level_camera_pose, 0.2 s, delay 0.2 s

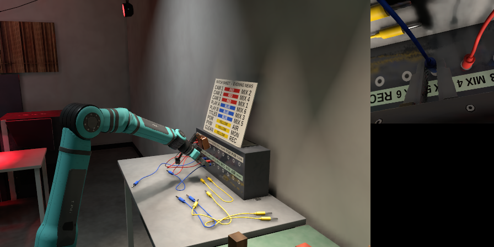R 105 526 1489, 70 67 25, -34 1 94, 14. Camera 604, 0 20 98, 100 1 0
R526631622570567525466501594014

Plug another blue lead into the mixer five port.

R532631624570567525466501594000
